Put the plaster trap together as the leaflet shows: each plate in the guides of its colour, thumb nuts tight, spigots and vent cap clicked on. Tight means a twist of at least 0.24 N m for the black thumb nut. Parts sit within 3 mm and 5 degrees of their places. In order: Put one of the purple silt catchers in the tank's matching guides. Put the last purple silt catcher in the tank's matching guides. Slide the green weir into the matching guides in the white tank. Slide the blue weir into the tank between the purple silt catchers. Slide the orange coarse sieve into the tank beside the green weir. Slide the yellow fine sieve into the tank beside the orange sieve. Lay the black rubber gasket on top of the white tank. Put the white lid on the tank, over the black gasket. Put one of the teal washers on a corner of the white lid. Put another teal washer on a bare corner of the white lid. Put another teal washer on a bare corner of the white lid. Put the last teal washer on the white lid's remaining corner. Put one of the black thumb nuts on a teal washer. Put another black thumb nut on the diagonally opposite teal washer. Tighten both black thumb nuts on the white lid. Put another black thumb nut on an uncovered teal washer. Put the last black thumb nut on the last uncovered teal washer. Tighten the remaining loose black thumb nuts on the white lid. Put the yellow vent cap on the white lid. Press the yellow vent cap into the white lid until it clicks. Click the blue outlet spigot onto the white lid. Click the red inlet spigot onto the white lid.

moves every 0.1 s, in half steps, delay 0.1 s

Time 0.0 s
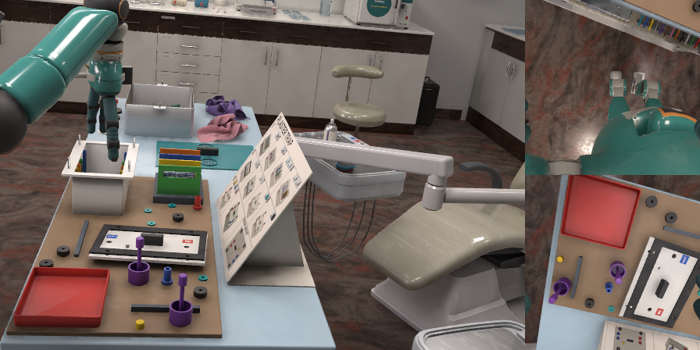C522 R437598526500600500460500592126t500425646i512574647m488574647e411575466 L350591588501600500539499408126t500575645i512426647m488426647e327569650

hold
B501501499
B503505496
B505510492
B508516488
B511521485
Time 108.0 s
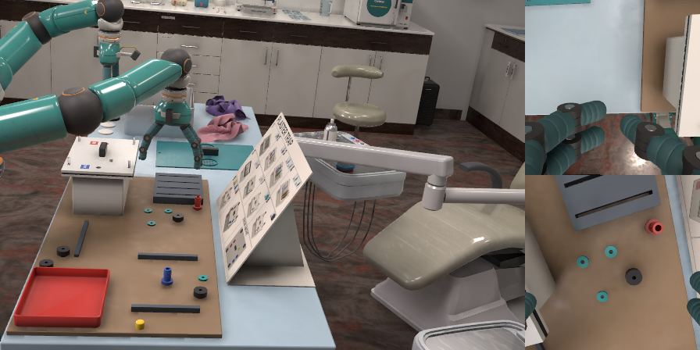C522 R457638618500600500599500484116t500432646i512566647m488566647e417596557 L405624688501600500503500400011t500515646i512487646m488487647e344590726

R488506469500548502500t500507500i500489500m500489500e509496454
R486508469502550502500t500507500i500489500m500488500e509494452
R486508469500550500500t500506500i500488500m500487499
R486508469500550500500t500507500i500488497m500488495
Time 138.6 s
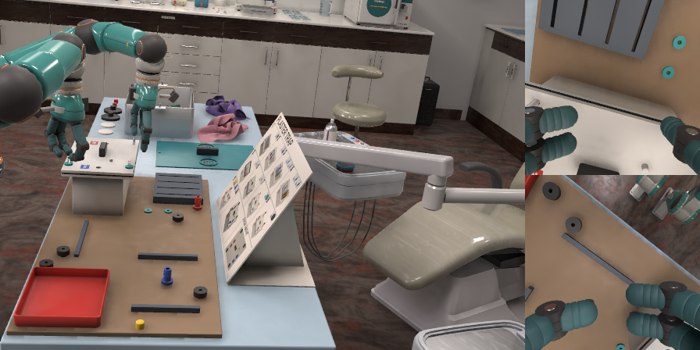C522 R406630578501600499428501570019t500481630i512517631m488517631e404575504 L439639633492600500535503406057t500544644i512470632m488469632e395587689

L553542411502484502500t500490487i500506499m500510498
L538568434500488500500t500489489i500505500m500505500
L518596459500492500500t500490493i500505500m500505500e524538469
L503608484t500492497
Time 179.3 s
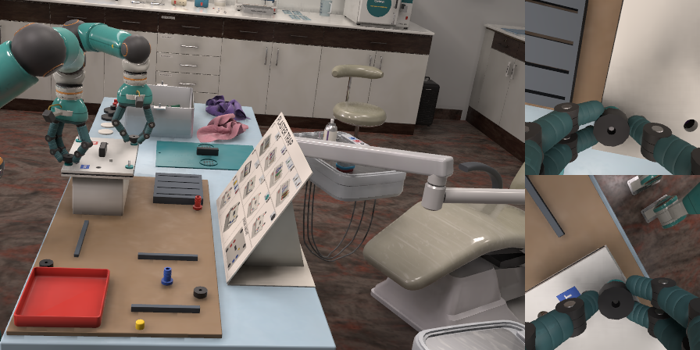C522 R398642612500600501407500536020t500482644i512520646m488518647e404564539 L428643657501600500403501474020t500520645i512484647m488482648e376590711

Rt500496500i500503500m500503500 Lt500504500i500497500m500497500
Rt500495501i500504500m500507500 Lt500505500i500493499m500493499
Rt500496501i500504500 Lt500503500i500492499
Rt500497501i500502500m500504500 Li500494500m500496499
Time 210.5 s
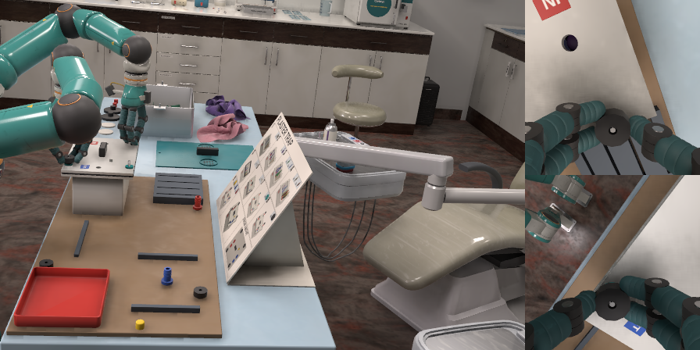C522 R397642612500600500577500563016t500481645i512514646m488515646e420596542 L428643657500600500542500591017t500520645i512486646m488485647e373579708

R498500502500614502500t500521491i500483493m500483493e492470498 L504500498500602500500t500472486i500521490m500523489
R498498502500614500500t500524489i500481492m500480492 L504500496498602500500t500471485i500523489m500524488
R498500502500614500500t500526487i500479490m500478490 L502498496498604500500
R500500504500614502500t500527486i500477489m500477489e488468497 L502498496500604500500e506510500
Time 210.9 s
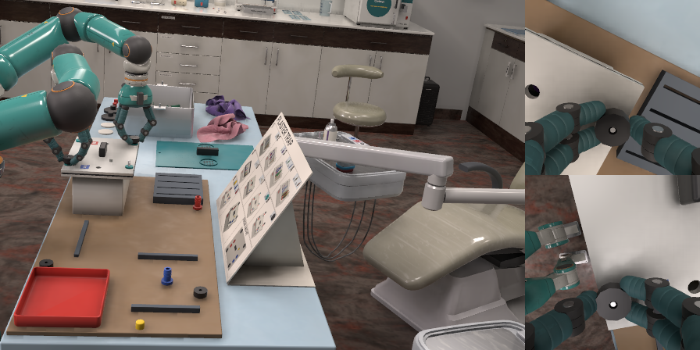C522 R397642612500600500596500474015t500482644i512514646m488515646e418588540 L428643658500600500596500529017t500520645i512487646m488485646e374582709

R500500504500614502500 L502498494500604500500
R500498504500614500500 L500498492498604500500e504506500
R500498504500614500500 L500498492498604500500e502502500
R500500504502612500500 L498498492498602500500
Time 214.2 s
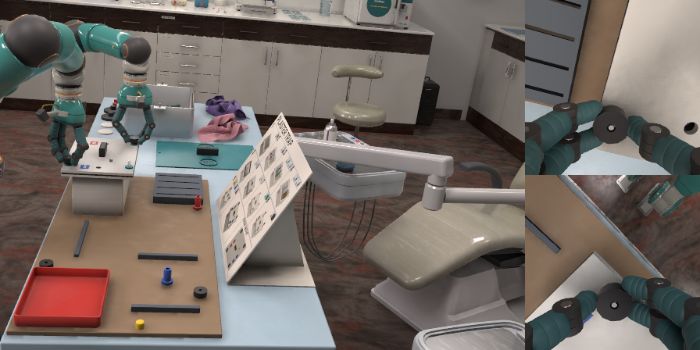C522 R397642611500600499418500558020t500480645i512515646m488518647e401561541 L428643657501600500405501469015t500518644i512484647m488487646e377591712

Rt500494500i500510500m500506500
Rt500496501i500511501m500507500
Ri500510500m500504500
Ri500504500
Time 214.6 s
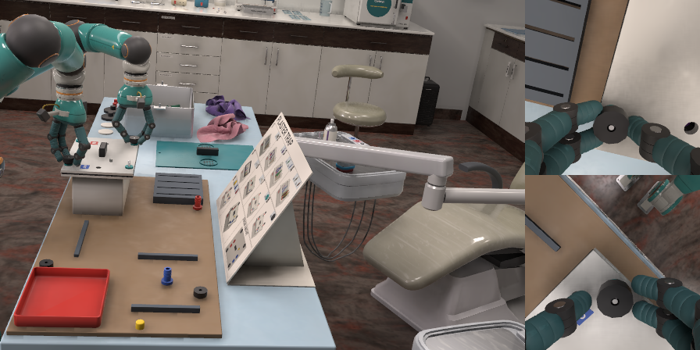C522 R398642612500600500419500558033t500474645i512524647m488524647e401561541 L428643657501600500405501469015t500518644i512484647m488487646e377590712

R500496500i500499500
R498478500e505506490
R500458494e507508480
R508452466e503500454 Lt500475488i500528486m500521490
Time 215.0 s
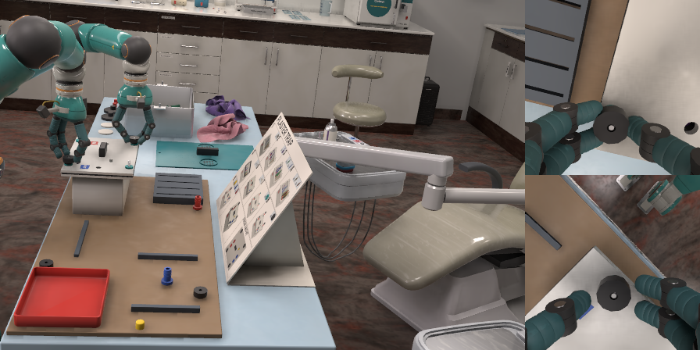C522 R398638612500600500419500558034t500474646i512525647m488525647e402562539 L428643657501600500405501469015t500518644i512484647m488487646e377591712

R515454439
R523470409
R528484393
R528490385
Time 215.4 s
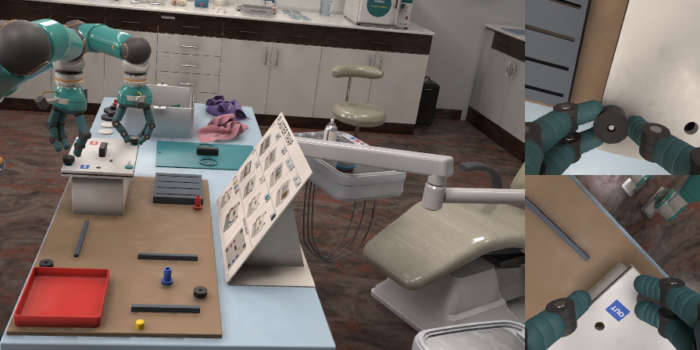C522 R402631597500600500419500558033t500474646i512525647m488525647e401561526 L428643657501600500405501469015t500518644i512484646m488487646e377591712

R528490387
R528488387
R528488385e460528396
R528490385e453528403
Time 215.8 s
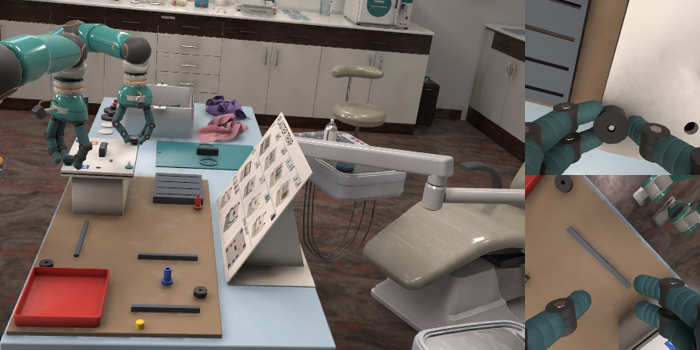C522 R409629569500600501419500558033t500474646i512525647m488525647e394568496 L428643657501600500405501469015t500518644i512484646m488487646e377591712

R528490387
R530490388
R530490388
R530488386
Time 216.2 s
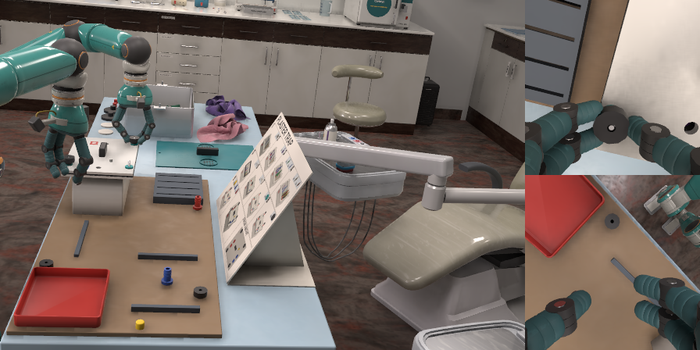C522 R415627548500600501419499558033t500474646i512525647m488525647e386574482 L428643657501600500405501469015t500518644i512484646m488487646e377591712

R528488389
R528490391
R526490399
R521492419
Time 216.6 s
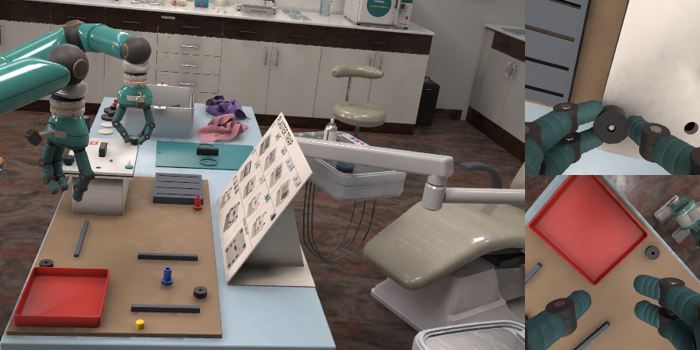C522 R421625524500600501419499558033t500474646i512525647m488525647e376583469 L428643657501600500405501470015t500518644i512484646m488487646e377591712

R515494441 Lt500481491i500522490m500516493
R508498470 Lt500493497i500508497m500506498
R503500490 Lt500501500i500499500m500499500
Lt500502500i500498500m500498500
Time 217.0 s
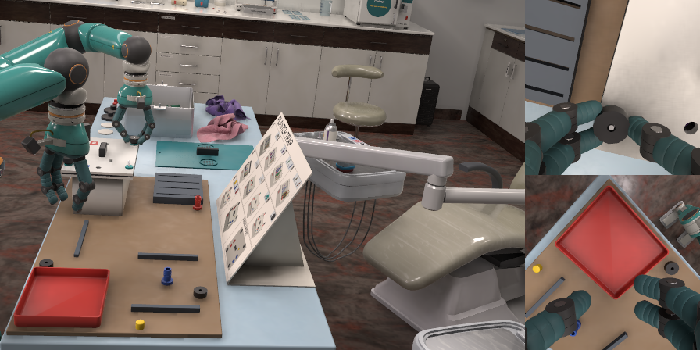C522 R423624514500600500419500558033t500474646i512525647m488525647e371587465 L428643657501600500405501470017t500519644i512483647m488486646e377591712

Lt500503500i500498500m500497500
Lt500504500i500498500m500496500
Lt500505501i500494500m500491500
Li500494499m500490500
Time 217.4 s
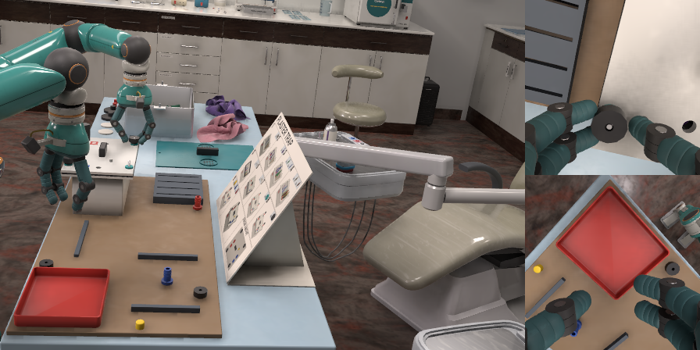C522 R423624514500600500419500558033t500474646i512525647m488525647e371587465 L428643657500600500404500471024t500522644i512479647m488482646e377591712

Lm500491500
Li500499499m500496500
L500496500m500501500
L500474500t500501500i500501500
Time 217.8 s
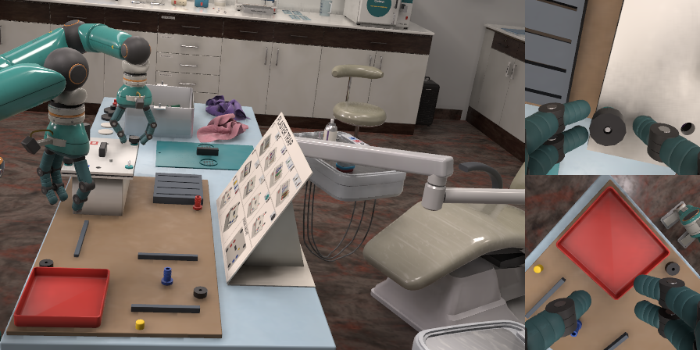C522 R423624514500600500419500558033t500474646i512525647m488525647e371587465 L428643657500600500404500471034t500525645i512475646m488473646e377590711

L498454494500496500500
L492458461500474500500
L486474425500448500500e526470463
L482492399500428500500
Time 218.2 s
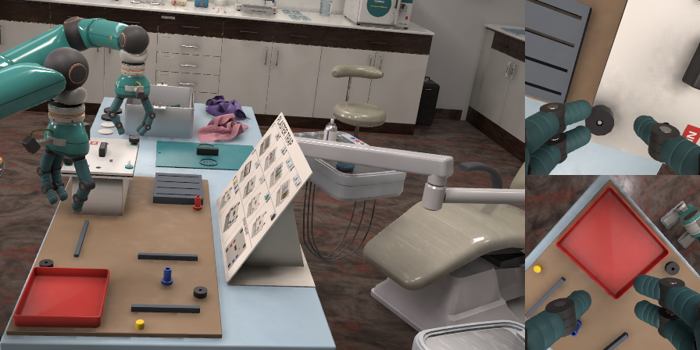C522 R423624514500600500419500558033t500474646i512525647m488525647e371587465 L426635649500600500412500453033t500526645i512475646m488475646e380586707

L478506385500416500500
R500500500 L477514381502412500500
L477512377500410500500e545468416
L477512377500410498500e539464408
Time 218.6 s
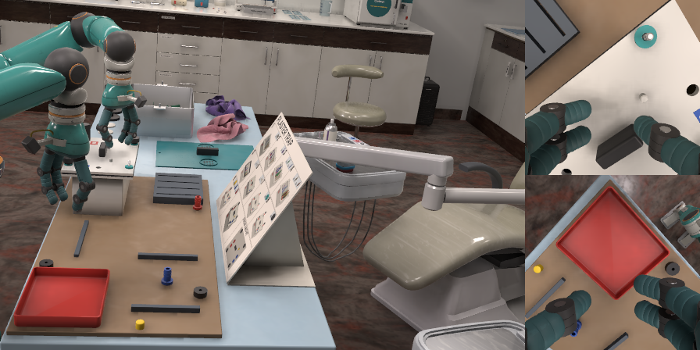C522 R423624514500600500419500558033t500474646i512525647m488525647e371587465 L422637627500600501450500414033t500526645i512475646m488476646e387582696

L477512379500412498500m500499500e535470404
L477512379500412500500e528468395
L477516379500412500500
L479512379498412498500
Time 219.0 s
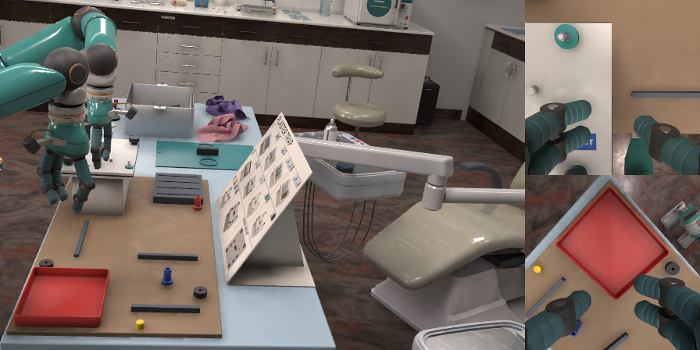C522 R423624514500600500419500558033t500474646i512525647m488525647e371587465 L416640597500600501521501402033t500526645i512475646m488475646e396573668

L477512381498412498500
L477512381500412500500
L477514379500412500500t500501500i500499500
L479514379498412498500e477490377
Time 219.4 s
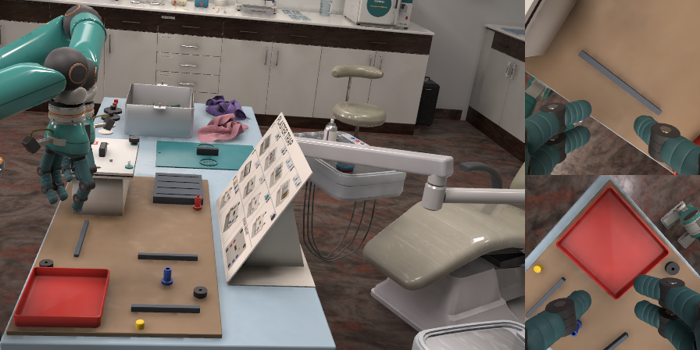C522 R423623514500600500419500558033t500474646i512525647m488525647e371587465 L411643574499600501571501429033t500526645i512475646m488475646e397570649

L479514381498414498500e469496380
L477522382500416500500e467512380
L478538391500420500500
L485566415498438498500
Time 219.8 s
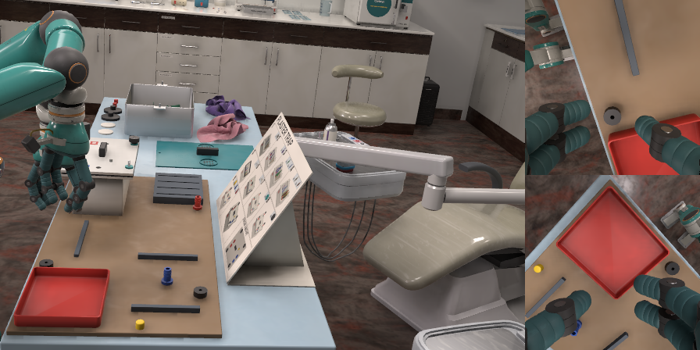C522 R423623514500600500419500558033t500474646i512525647m488525647e371587465 L406648546499600501600501492035t500527645i512475646m488475646e389573616

L491588445498460498500
L497584476498480500500
L500564494
L500534502
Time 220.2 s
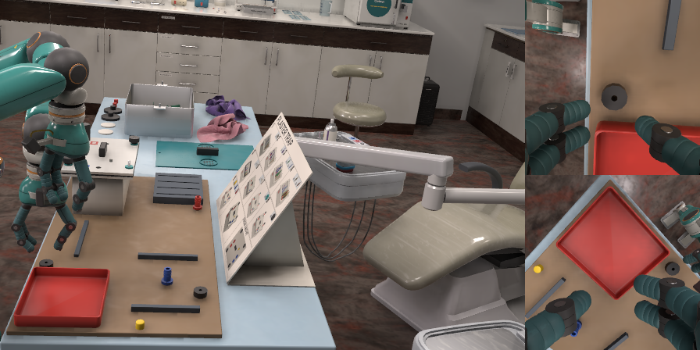C522 R423624514500600500419500558033t500474646i512525647m488525647e371587465 L404665538499600500599501511035t500527645i512475646m488475646e389582607

L500512502
hold
hold
L502514506
L501528512500500498500
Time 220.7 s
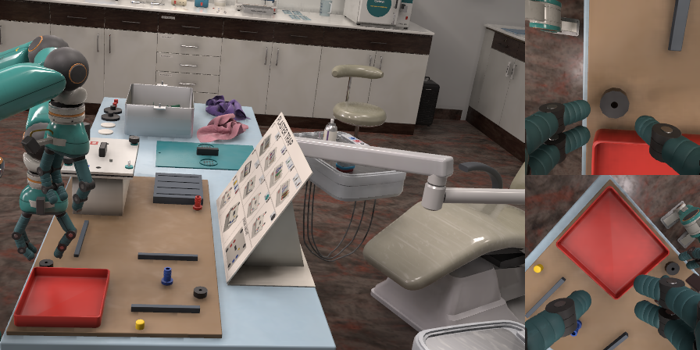C522 R423623514500600500419500558033t500474646i512525647m488525647e371587465 L404667538499600500599501511035t500527645i512475646m488475646e389582607

L499534510
L500530504t500496500i500503500m500504500
L500520502i500504500
Lt500496500m500504500
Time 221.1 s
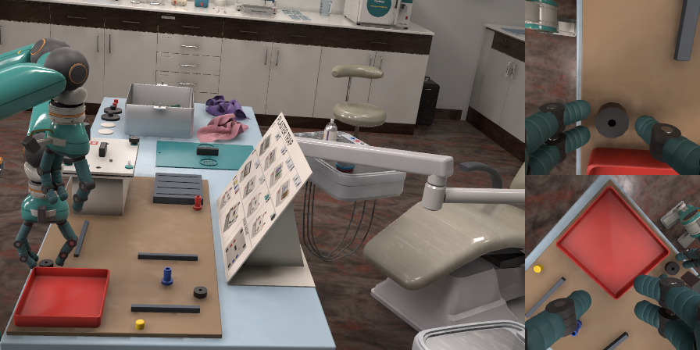C522 R423624514500600500419500558033t500474646i512525647m488525647e371587465 L404673540500600500599500511034t500526645i512475646m488475646e390584607

L500500500t500496500i500504500m500504500
Lt500496500i500504500m500504500
Lt500496500m500504500
Lt500496500i500504500m500504500
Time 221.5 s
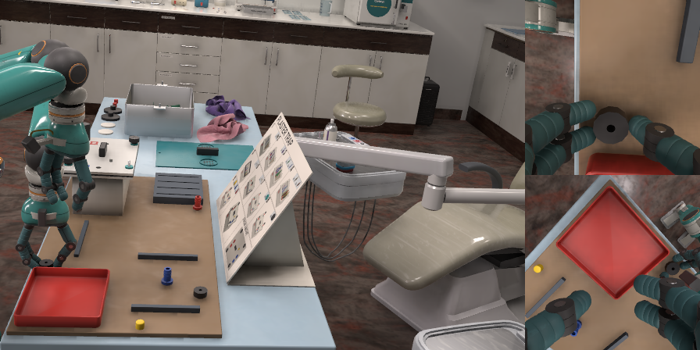C522 R423624514500600500419500558033t500474646i512525647m488525647e371587465 L404674540500600500599500511024t500521645i512480646m488480646e391584607

Lt500501500i500504500m500501500
L500496500t500497499i500502500m500502499
L500476500t500488495i500507497m500508497
L500450500t500480492i500511495m500513495
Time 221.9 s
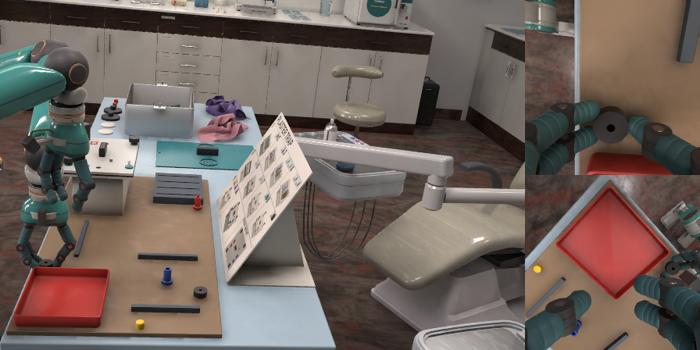C522 R423624514500600500419500558033t500474646i512525647m488525647e371587465 L404673540500600500599500511021t500520645i512482647m488482646e390583608

L500420502t500485494i500510496m500511496
L498400508500498500500t500487495
L496396530500494500500
L493402556502488502500e496442564
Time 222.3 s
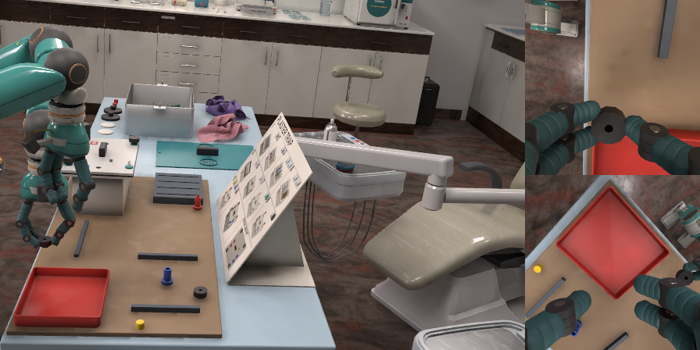C522 R423624514500600500419500558033t500474646i512525647m488525647e371587465 L404658541500600500599500511017t500517645i512482646m488482646e388576611

L491426584502480502500t500486495i500511497m500512496e517458593
L490454606500476500500t500484493i500512495m500514495e520464611
L489474618500474500500t500482492i500514495m500515494e517474621
L487482619502472500500i500515494m500516494e509482619
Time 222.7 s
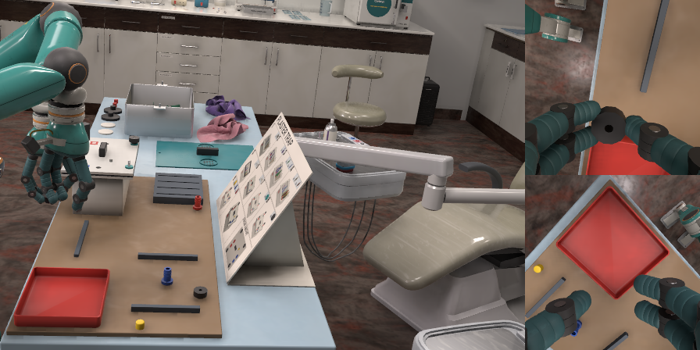C522 R423623514500600500419500558033t500474646i512525647m488525647e371587465 L403642558500600499597500524017t500517645i512483646m488482646e390566630

L487484619502472502500t500481492i500514495
L487484619502472502500e493494618
L487484619502472502500e487500619
L489484620502474502500e471498617
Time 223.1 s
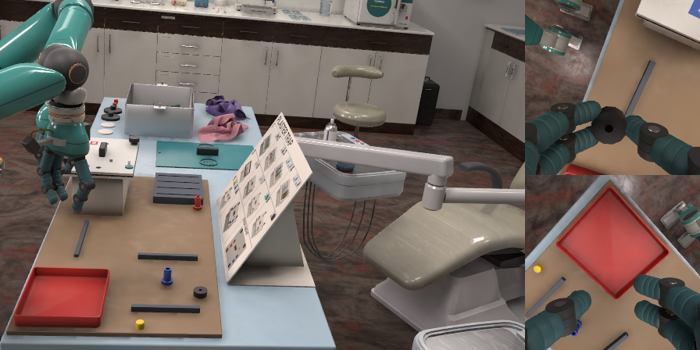C522 R423624514500600500419500558033t500474646i512525647m488525647e371587465 L400637583500600499590500544017t500517645i512483646m488483646e390562656

Re496496500 L487484617502474500500e463502616
L487486619502472500500e463520616
L489484620502472502500
R500502500500500500500 L489484622502472502500
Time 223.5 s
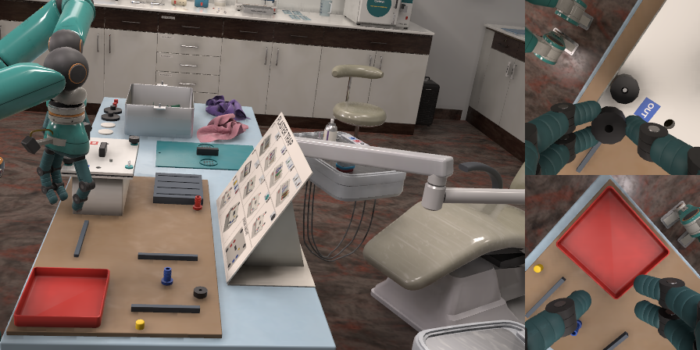C522 R423623514500600500419500558033t500474646i512525647m488525647e371586465 L397633612501600500578500563017t500517645i512483646m488483646e380565688

L487484619502474502500
L485484619500474502500
L486490615500474500500e427550590
L488500603502476500500e434550572
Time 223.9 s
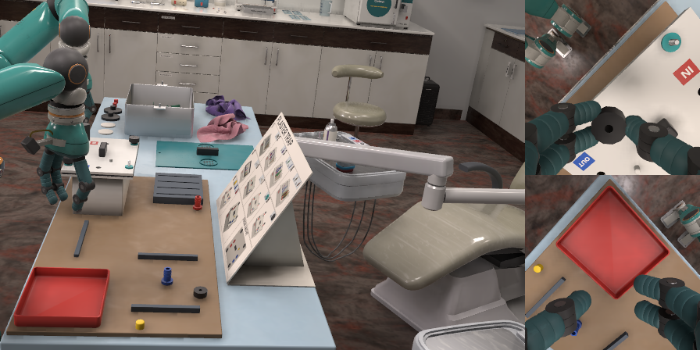C522 R423624514500600500419500558033t500474646i512525647m488525647e370586465 L395630638500600499564501577016t500517645i512483646m488483646e364573710

L494522570502484502500e455536544
L498540530502494502500
L502530508502498500500
hold
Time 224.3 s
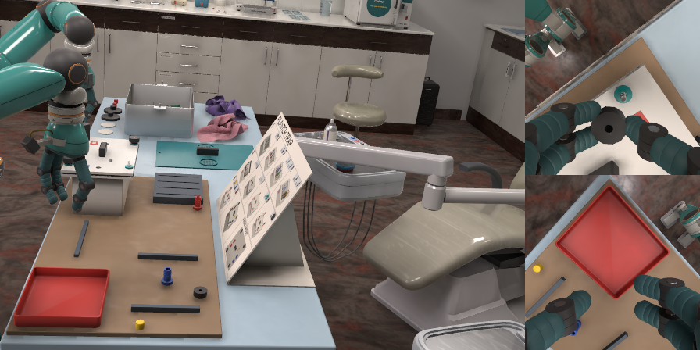C522 R423624514500600500419500558033t500474646i512525647m488525647e371587465 L393634651500600499556501583016t500517645i512483646m488483646e358579717

hold
hold
L500506508498500500500
L499512518496500502500
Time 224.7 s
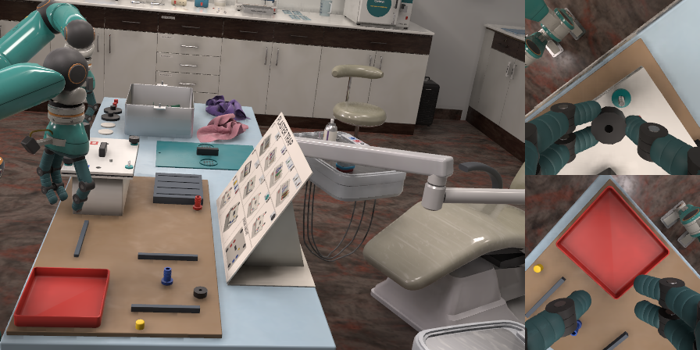C522 R423624513500600500419500558033t500474646i512525647m488525647e371587465 L394636651500600499556501583016t500517645i512483646m488483646e357580717

L497516520
L497514514498500502500
L500514506
L500514500
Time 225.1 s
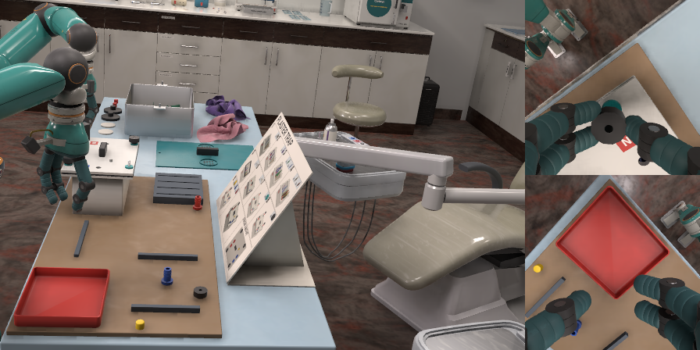C522 R423624514500600500419500558033t500474646i512525647m488525647e371587465 L393639654499600497556503583016t500517645i512483646m488483646e355582720

L500516500
L500516500
L500510500
hold
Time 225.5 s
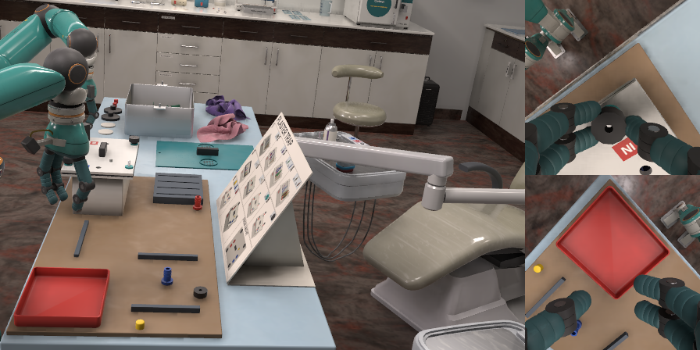C522 R423624514500600500419500558033t500474646i512525647m488525647e371587465 L393642654499600497556503583016t500517645i512483646m488483646e355583720

hold
R522514505500478500500
R546530509500450500500
R569546514500422500500
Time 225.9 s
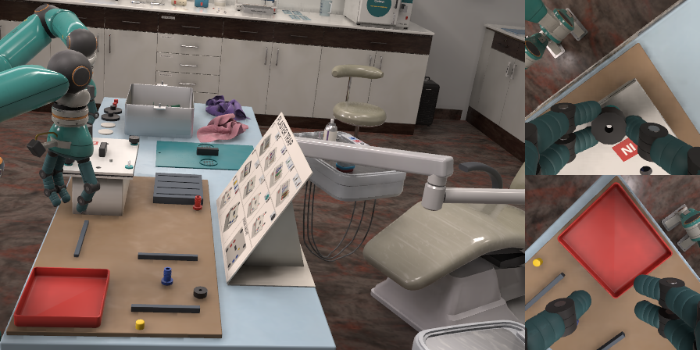C522 R428627514500600500410500543033t500474646i512525647m488525647e374586467 L393642654499600497556503583016t500517645i512483646m488483646e355583720

R583556517500404498500e552492531
R593564519500394498500e562494540
R597566519500388498500e570502546
R597568519500388498500e571514548
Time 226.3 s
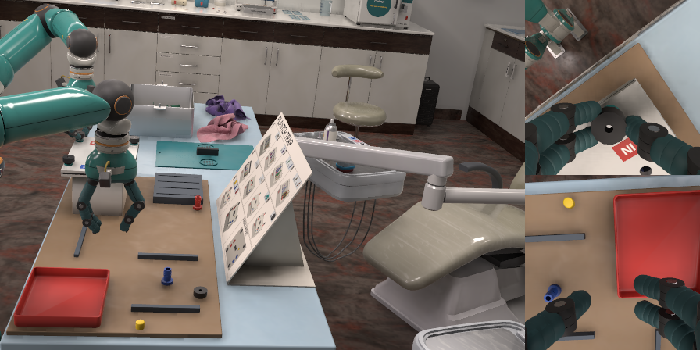C522 R444638518499600500402500479033t500474646i512525647m488525647e383585472 L393642654499600497556503583016t500517645i512483646m488483646e355583720

R597566519500388498500e573522552
R597566519500388498500e573530556
R599566520500388498500t500499500i500501500e569536560
R595564519500392498500e567544564
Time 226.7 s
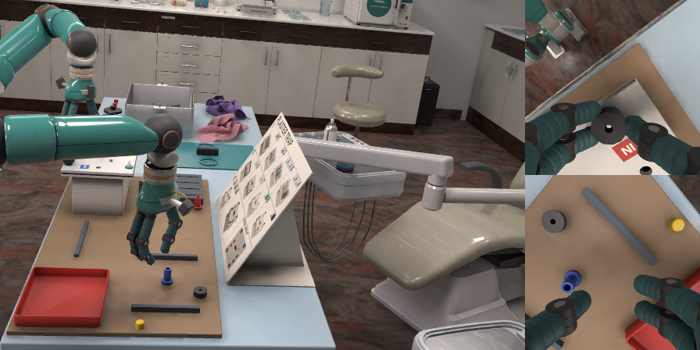C522 R465652522499600500450500413033t500474646i512525647m488525647e399590484 L393642654499600497556503583016t500517645i512483646m488483646e355583720

R591558519502396498500e562546568
R573550516500414498500
R555538513500436496500
R534520508500462496500
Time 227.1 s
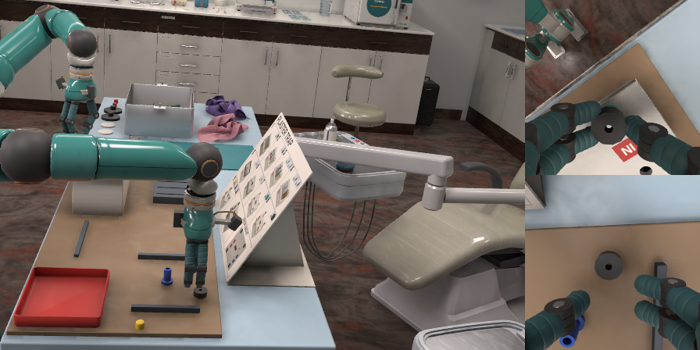C522 R484665526500600501522501402035t500473646i512526647m488525647e414601501 L393642654499600497556503583016t500517645i512483646m488483646e355583720

hold
hold
R500500500500500500500
hold
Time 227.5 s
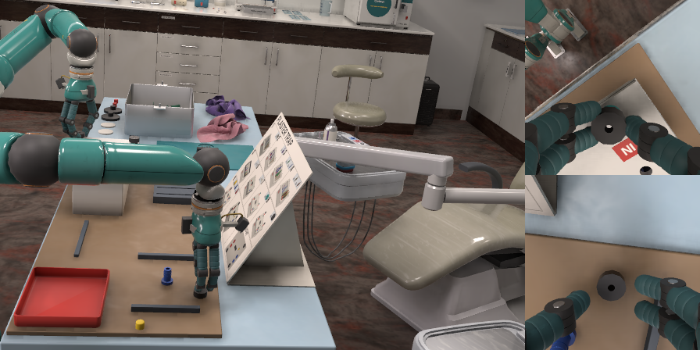C522 R485665526500600500528500404035t500473646i512526647m488525647e415602502 L393642654499600497556503583016t500517645i512483646m488483646e355583720

R500500500
R500500500
R500512502
R498524504
R498532504
